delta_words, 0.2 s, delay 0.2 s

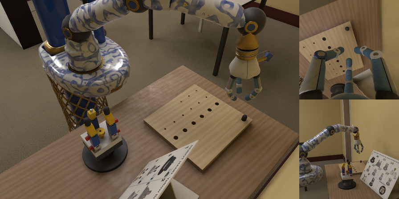R 298 535 550, 12 99 -10, -13 -8 -99, 31, tips 0 -23 147, 20 12 147, -20 12 147. Base. Camera 704, -1 71 71, 100 2 0

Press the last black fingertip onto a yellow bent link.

R right 56 down 79 away 12 tipnear 1 tipright 2 open 1t500500500i500500500m500500500 B500500500
